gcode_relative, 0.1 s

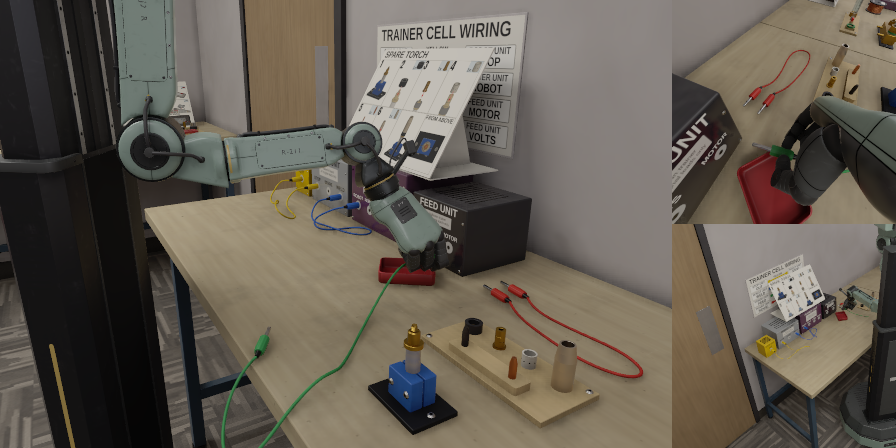R 485 120 48, 15 44 -88, 60 -75 -27, 2, tips 22 40 128, 25 67 130, 8 54 76, -14 52 67. Base. Camera 424 -795 430, -11 94 -32, 99 11 -1

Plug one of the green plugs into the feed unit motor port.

G91 G1 X-0.1 Y12.3 Z-3.3 A-1.8 B0.6 C-1.4 S0.0
